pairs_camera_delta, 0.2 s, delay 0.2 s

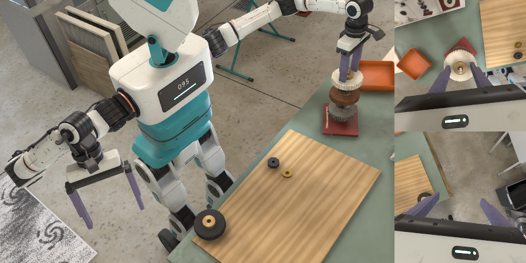R -213 213 991, 25 86 45, -94 33 -11, 128. L 536 -207 1350, 16 67 72, -72 58 -39, 62. Camera 1166, -15 -67 -72

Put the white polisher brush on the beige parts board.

R: position x=+0 y=+0 z=+0 | L: position x=+0 y=+0 z=+0 grip=-16
